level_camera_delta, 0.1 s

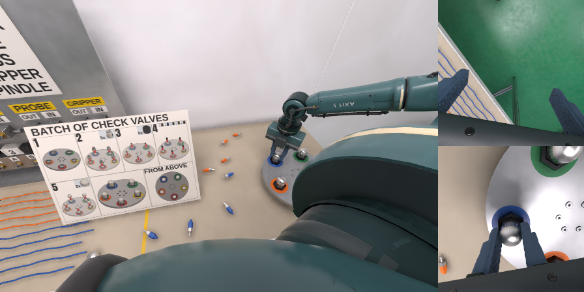R 216 456 414, -1 100 0, 80 1 -59, 27. L -467 267 -149, 0 100 0, -51 0 -86, 110. Base. Head -34 45. Camera 532, 0 70 71, 100 0 0

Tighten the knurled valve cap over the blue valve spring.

R501502500500539500495 L500500501 B500500500
